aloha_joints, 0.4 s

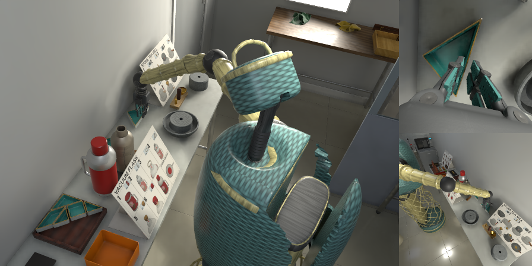R joints 94 39 46 60 -63 -56 -95, 894 -482 53, 0 0 -100, -96 -28 0, 18. Torso joints 843. Base. Camera -134 685 1388, 35 -64 -69, -83 -55 9
[1.632, 0.688, 0.794, 1.054, -1.099, -0.975, -1.652, 0.16, 0.843, 0.000, 0.000, 0.000]

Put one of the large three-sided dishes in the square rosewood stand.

[1.611, 0.678, 0.787, 1.035, -1.085, -0.956, -1.663, 0.16, 0.840, 0.000, 0.000, 0.000]
